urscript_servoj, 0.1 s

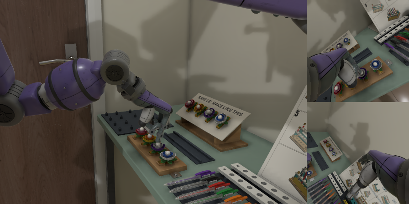R joints 89 44 -38 115 64 -102 35, 493 -163 372, 0 0 -100, 95 30 0, 96, tips 15 -12 123, 21 106 124, 4 106 125, -13 107 122. L joints 28 19 -28 117 5 -81 27, 446 99 53, 1 0 -100, -99 13 -1, 0, tips 21 -44 81, 17 -47 124, 6 -44 74, -10 -40 66. Torso joints 481. Base. Camera 83 -458 339, 51 82 -27, 85 -53 1
servoj([1.5450, 0.7595, -0.6553, 2.0055, 1.1197, -1.7737, 0.6058]) # right
rq_move(0) # right
set_thumb([0.015, -0.012, 0.123]) # right
set_index([0.021, 0.106, 0.124]) # right
set_middle([0.004, 0.106, 0.125]) # right
set_ring([-0.013, 0.107, 0.122]) # right
servoj([0.4930, 0.3317, -0.4897, 2.0448, 0.0935, -1.4128, 0.4686]) # left
rq_move(255) # left
set_thumb([0.021, -0.044, 0.081]) # left
set_index([0.017, -0.047, 0.124]) # left
set_middle([0.006, -0.044, 0.074]) # left
set_ring([-0.010, -0.040, 0.066]) # left
set_torso([0.481])
set_base([0.000, 0.000, 0.0000])

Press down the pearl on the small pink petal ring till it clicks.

servoj([1.5455, 0.7589, -0.6555, 2.0046, 1.1194, -1.7739, 0.6055]) # right
servoj([0.4915, 0.3310, -0.4912, 2.0387, 0.0917, -1.4082, 0.4687]) # left
set_thumb([0.021, -0.045, 0.081]) # left
set_index([0.018, -0.048, 0.125]) # left
set_base([0.000, 0.000, 0.0002])
